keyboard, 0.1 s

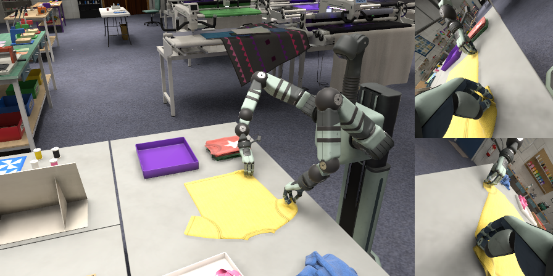R 177 877 1433, 2 100 1, 14 1 -99, 0, tips 14 41 100, 17 51 105, 3 51 105, -10 46 103. L 331 874 1195, 2 100 1, 74 -1 -67, 0, tips 14 -42 100, 22 -50 105, 2 -48 104, -11 -46 102. Base. Camera 893, -1 44 90, 100 3 0

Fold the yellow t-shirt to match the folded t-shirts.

R> r3 i1 l1 thumb 1 1 0 L> a1 r6 l1
